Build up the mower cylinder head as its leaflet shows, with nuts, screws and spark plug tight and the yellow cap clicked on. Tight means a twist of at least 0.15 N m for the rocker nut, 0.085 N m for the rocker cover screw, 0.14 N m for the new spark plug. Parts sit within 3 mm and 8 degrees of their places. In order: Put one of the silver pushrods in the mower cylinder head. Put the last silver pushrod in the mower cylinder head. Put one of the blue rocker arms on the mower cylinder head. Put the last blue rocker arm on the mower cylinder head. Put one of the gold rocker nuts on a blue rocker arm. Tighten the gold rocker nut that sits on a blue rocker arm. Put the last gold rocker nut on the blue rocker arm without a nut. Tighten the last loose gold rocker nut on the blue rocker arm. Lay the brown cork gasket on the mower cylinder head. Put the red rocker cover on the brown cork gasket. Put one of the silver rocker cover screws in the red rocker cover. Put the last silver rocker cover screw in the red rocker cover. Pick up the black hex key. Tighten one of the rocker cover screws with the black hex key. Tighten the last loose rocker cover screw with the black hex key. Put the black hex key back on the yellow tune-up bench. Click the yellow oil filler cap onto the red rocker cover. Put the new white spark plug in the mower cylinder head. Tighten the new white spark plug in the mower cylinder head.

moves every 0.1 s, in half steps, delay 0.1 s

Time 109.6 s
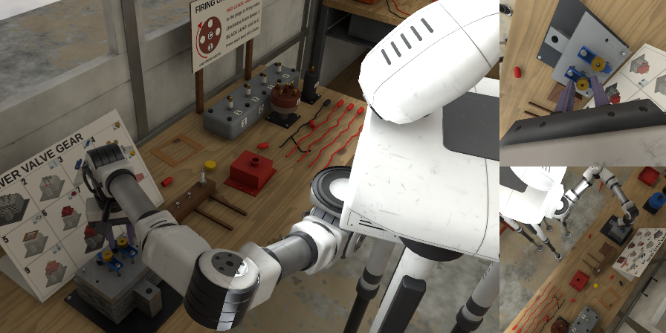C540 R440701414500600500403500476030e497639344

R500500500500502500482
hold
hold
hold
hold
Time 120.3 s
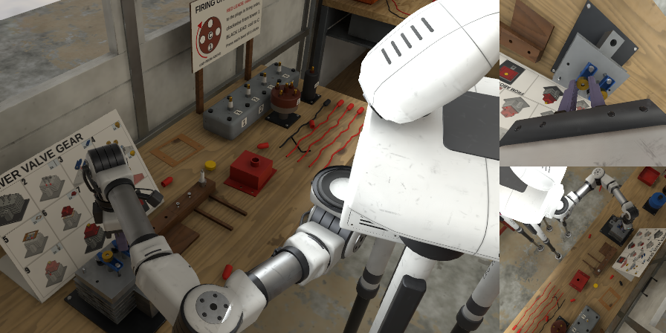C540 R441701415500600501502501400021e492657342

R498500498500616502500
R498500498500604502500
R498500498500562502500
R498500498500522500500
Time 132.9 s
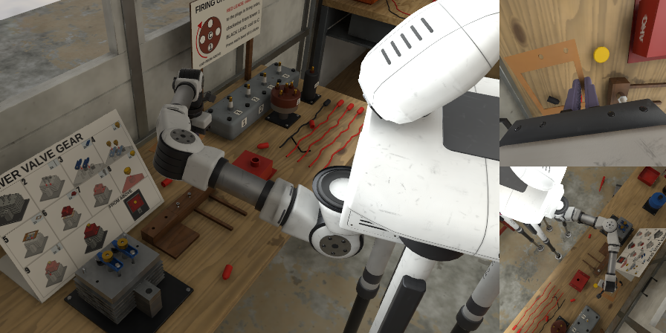C540 R470715520499600500594501466009e470647427

R520438403498448498500e494466405
R512442405498444498500e492490405
R502450406500438498500e496496406
R488458405500434500500e504490406
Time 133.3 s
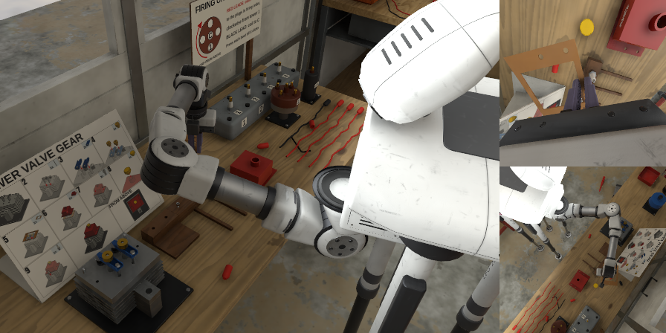C540 R474702499500600500600500506009e469642406

R478466404498432500500e504506408
R466476408498430498500e509506412
R457484411498428498500e519490415
R451488417500428500500e525482423
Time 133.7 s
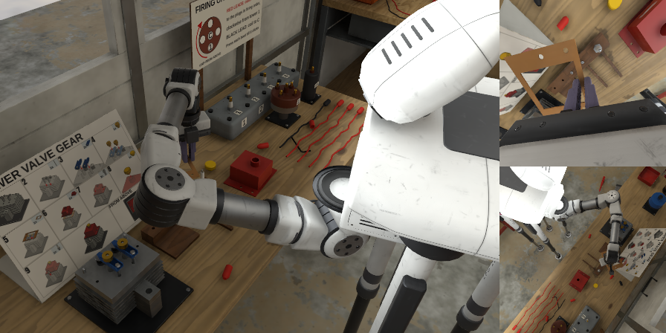C540 R468696479500600500584500554009e472641387

R449492421500428500500e526484430
R449496421500426500500e520506435
R447496421498426500500e516522437
R447496421498428500500
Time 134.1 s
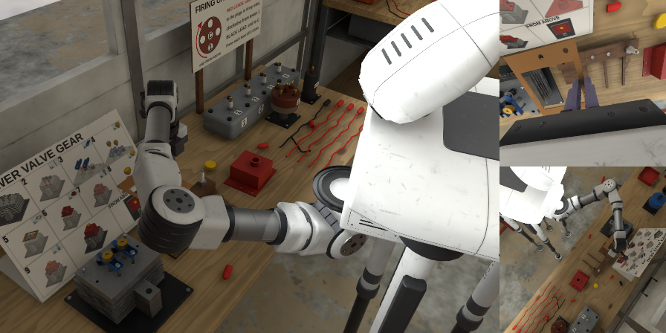C540 R457694462500600500543500590009e477642372

R447496421498428500500
R447498421500428502500
R447500423500428502500
R447500423500428500500
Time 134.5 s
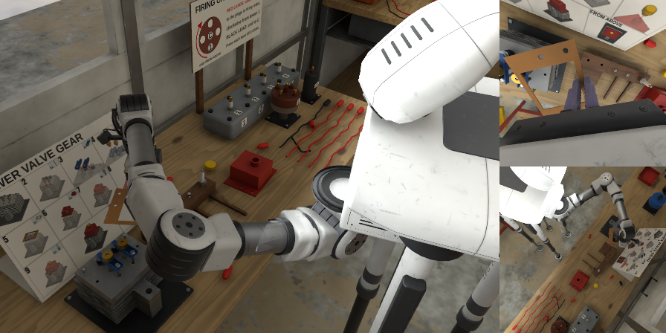C540 R446693445500600500489500599009e483639361

R447498423500428500500e524498465
R447498423500428500500e514520467
R447502423498430500500e512524471
R452514431498438500500
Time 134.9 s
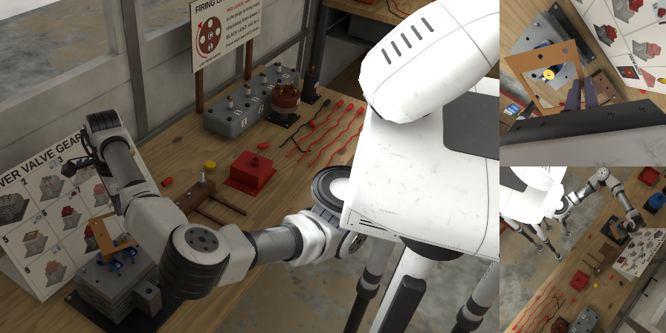C540 R434693428501600501439500579009e487642354

R461526443498448500500
R478544467500468502500
R491558485500488502500
R496554496500498500500
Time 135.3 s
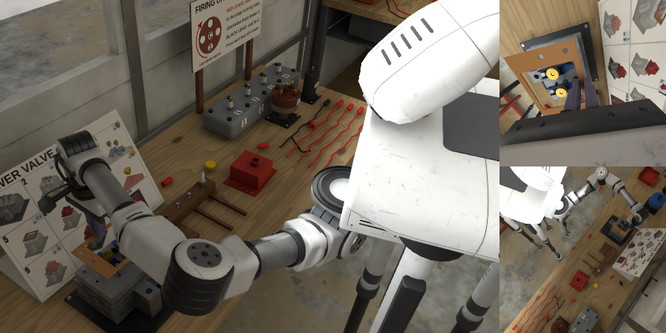C540 R427700418500600500417500556009e488645351

R500540502
R502520502
hold
R500500500
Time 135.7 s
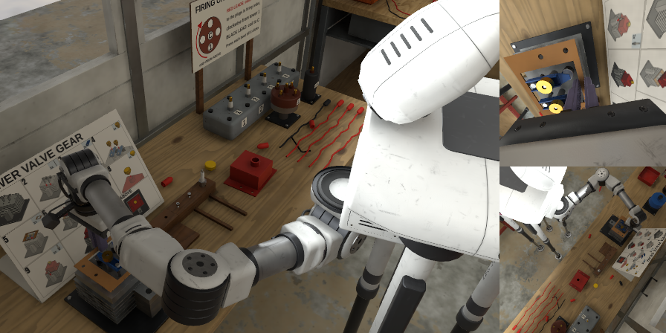C540 R427708418500600500417500556009e488647351

hold
hold
R500504500
R500506498
R498508498
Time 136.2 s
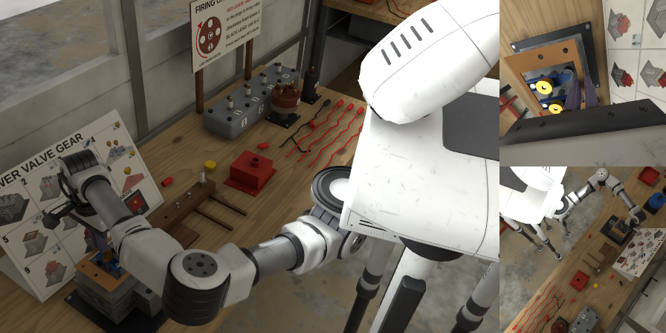C540 R427708418500600500417500556009e487648351

R498508500
R500506500
R500504500
R498504500
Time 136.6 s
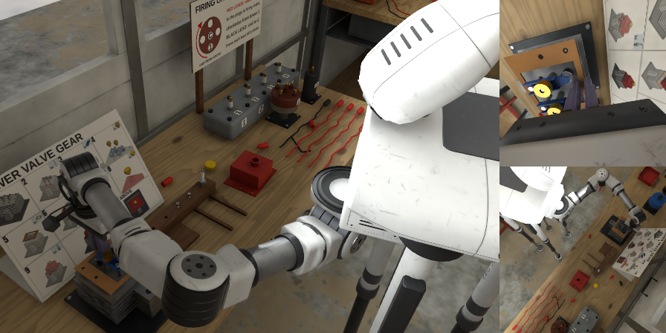C540 R427710418501600500417500556009e487648350

R498506500
R500510500
R500512500
R500510500
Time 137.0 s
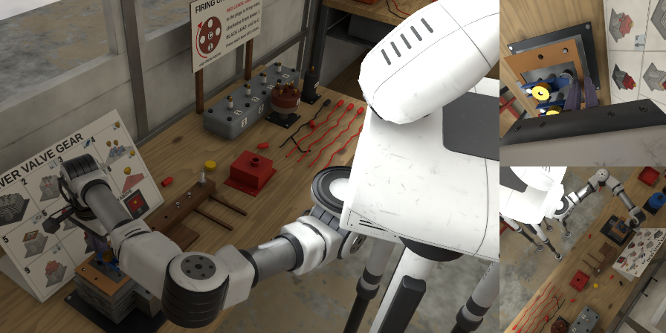C540 R426711418501600500417500556009e487649350

R500510500
R500510500
R500510500
R500500500
